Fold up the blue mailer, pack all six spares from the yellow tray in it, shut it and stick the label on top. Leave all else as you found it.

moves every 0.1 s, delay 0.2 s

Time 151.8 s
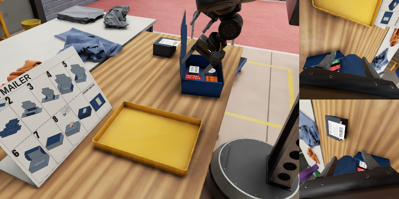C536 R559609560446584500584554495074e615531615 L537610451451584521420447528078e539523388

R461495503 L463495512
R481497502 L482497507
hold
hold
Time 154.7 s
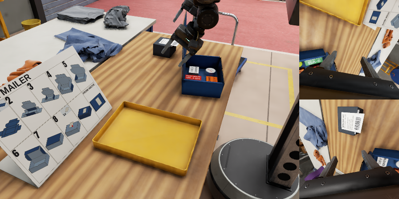C536 R541605555446584502584554495074e606528606 L521605461450584520421446529074e536520394

R515505484478500492500 L519506508517500484500e520513454
R512507484473500490500 L517506509520500481500
R509505486469500489500 L514503509523500478500
R506502487468499488500 L512500510524501476500
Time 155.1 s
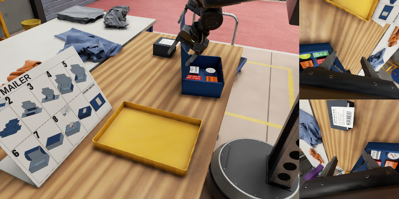C536 R548606550453587484588545486074e613533613 L529607463464587534413455522074e542524380

R503500484468497487500 L509500513525503476500
R499501480468495487500 L508501517525505475500
R496503478470494488500 L506502520523506477500
R495502477473493490500 L505501522520508480500
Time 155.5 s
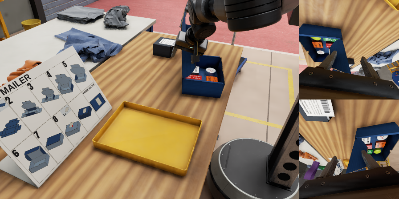C536 R550607545466581453594524474074e620540617 L533608467488581557404476514074e550529369

R496500477478492492500 L506500523517508484500
R498499479483492495500 L507499522514508488500
R499498479489494497500 L507498520510506493500e491509515
R500499481493497499500e491505490 L506498518506503496500
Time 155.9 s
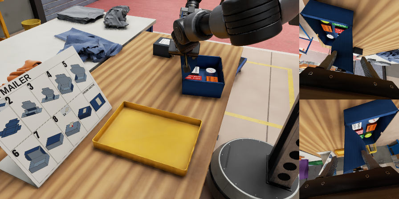C536 R548608535485560422598499480074e616549611 L535608476517560578402501521074e549537372

R500499488 L504498512503501499500
R500500496499500500500
hold
hold
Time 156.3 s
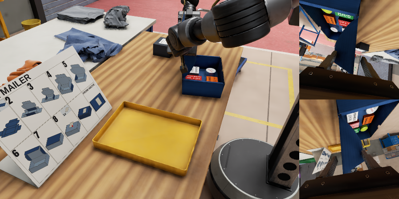C536 R547607529489554416599497485074e614550608 L537608482524553581404503526074e547539375

R500500500500500500500
hold
hold
R498501495499503496460 L500501505499497495460
R496502492498506492460 L500502509498494491460
